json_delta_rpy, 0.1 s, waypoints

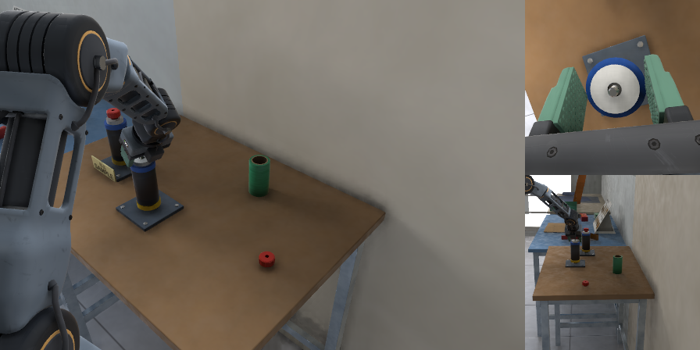R 551 302 165, 21 58 -79, 94 -34 0, 55. Base. Camera -12 -326 662, 72 39 -57, 49 -87 3

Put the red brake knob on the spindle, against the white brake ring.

{"arm": {"position": {"x": -1.6, "y": -5.3, "z": 7.4}, "rotation": {"roll": -0.1, "pitch": 0.1, "yaw": 0.0}}, "base": {"forward": 0.9, "left": 0.0, "turn_left": 0.0}}
